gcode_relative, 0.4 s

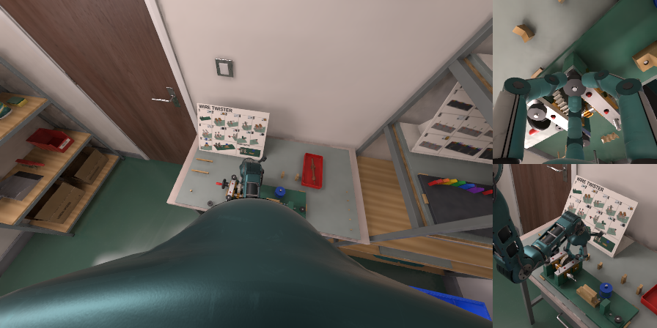R 461 16 123, 0 1 -100, -98 -20 0, 23, tips 0 -20 151, 16 9 151, -18 10 152. Base. Camera 96 5 919, 50 3 -87, 7 -100 0

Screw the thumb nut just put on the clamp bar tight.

G91 G1 X0.5 Y0.1 Z0.6 A0.0 B0.0 C0.0 S28.8
M100 (thumb) 0.0 -3.4 -0.4
M100 (index) 3.7 2.0 0.0
M100 (middle) -4.4 2.4 -0.1
